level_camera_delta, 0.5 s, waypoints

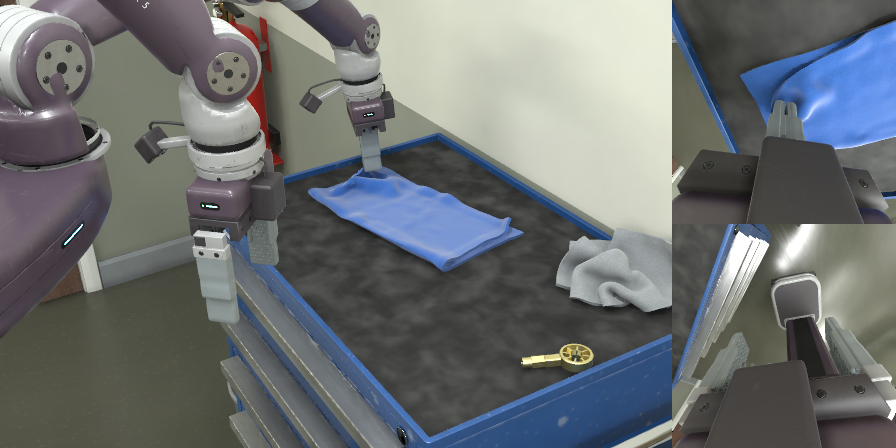R -120 483 753, 0 100 0, -30 0 -95, 94. L 18 663 1372, 8 100 3, 13 2 -99, 2. Camera 708, -3 49 87, 100 6 0

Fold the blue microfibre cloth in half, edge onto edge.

R501500501500500500500 L500500501499500500498
